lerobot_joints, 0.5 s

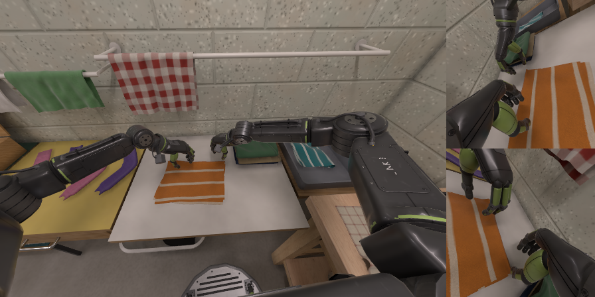R joints 89 29 -110 86 65 -34 38, 582 -59 69, 4 3 -100, 82 58 5, 39, tips 15 20 124, 21 73 125, 4 74 125, -13 75 121, -27 76 109. L joints 74 39 -84 88 87 -49 -16, 537 98 82, 1 0 -100, -48 88 -1, 39, tips 15 -20 124, 21 -74 125, 4 -74 125, -13 -74 121, -27 -76 109. Torso joints 436. Base. Head -8 45. Camera 105 -11 588, 70 -10 -71, -14 -99 0
{"right_j1.pos": 88.9, "right_j2.pos": 29.0, "right_j3.pos": -109.9, "right_j4.pos": 85.8, "right_j5.pos": 65.3, "right_j6.pos": -34.0, "right_j7.pos": 38.2, "right_grip.pos": 41, "right_thumb_x.pos": 15.2, "right_thumb_y.pos": 20.1, "right_thumb_z.pos": 124.3, "right_index_x.pos": 21.0, "right_index_y.pos": 73.5, "right_index_z.pos": 125.5, "right_middle_x.pos": 3.6, "right_middle_y.pos": 74.4, "right_middle_z.pos": 125.3, "right_ring_x.pos": -12.7, "right_ring_y.pos": 74.8, "right_ring_z.pos": 121.3, "right_little_x.pos": -27.3, "right_little_y.pos": 76.2, "right_little_z.pos": 109.5, "left_j1.pos": 74.2, "left_j2.pos": 39.2, "left_j3.pos": -84.1, "left_j4.pos": 88.4, "left_j5.pos": 87.2, "left_j6.pos": -49.1, "left_j7.pos": -16.5, "left_grip.pos": 41, "left_thumb_x.pos": 14.6, "left_thumb_y.pos": -19.8, "left_thumb_z.pos": 124.0, "left_index_x.pos": 20.9, "left_index_y.pos": -73.8, "left_index_z.pos": 125.2, "left_middle_x.pos": 3.8, "left_middle_y.pos": -74.3, "left_middle_z.pos": 125.1, "left_ring_x.pos": -12.5, "left_ring_y.pos": -74.2, "left_ring_z.pos": 121.5, "left_little_x.pos": -27.5, "left_little_y.pos": -76.3, "left_little_z.pos": 109.2, "t1.pos": 436.3, "forward.pos": 0.0, "left.pos": 0.0, "turn_left.pos": 0.0, "pan.pos": -8.0, "tilt.pos": 45.0}

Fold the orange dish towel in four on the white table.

{"right_j1.pos": 87.2, "right_j2.pos": 30.1, "right_j3.pos": -107.5, "right_j4.pos": 81.1, "right_j5.pos": 90.2, "right_j6.pos": -30.5, "right_j7.pos": 0.8, "right_grip.pos": 42, "right_thumb_x.pos": 15.3, "right_thumb_y.pos": 19.8, "right_thumb_z.pos": 124.3, "right_index_x.pos": 21.0, "right_index_y.pos": 74.5, "right_index_z.pos": 125.5, "right_middle_x.pos": 3.6, "right_middle_y.pos": 74.5, "right_middle_z.pos": 125.3, "right_ring_x.pos": -12.6, "right_ring_y.pos": 74.5, "right_ring_z.pos": 121.3, "right_little_x.pos": -27.3, "right_little_y.pos": 77.2, "right_little_z.pos": 109.5, "left_j1.pos": 72.9, "left_j2.pos": 36.2, "left_j3.pos": -82.9, "left_j4.pos": 91.8, "left_j5.pos": 94.4, "left_j6.pos": -54.7, "left_j7.pos": -32.3, "left_grip.pos": 41, "left_thumb_x.pos": 14.8, "left_thumb_y.pos": -20.2, "left_thumb_z.pos": 124.0, "left_index_x.pos": 20.8, "left_index_y.pos": -73.6, "left_index_z.pos": 125.1, "left_middle_x.pos": 3.8, "left_middle_y.pos": -74.4, "left_middle_z.pos": 125.0, "left_ring_x.pos": -12.6, "left_ring_y.pos": -75.2, "left_ring_z.pos": 121.5, "left_little_x.pos": -27.4, "left_little_y.pos": -76.2, "left_little_z.pos": 109.2, "t1.pos": 436.0, "forward.pos": 0.0, "left.pos": 0.0, "turn_left.pos": 0.0, "pan.pos": -8.1, "tilt.pos": 45.0}
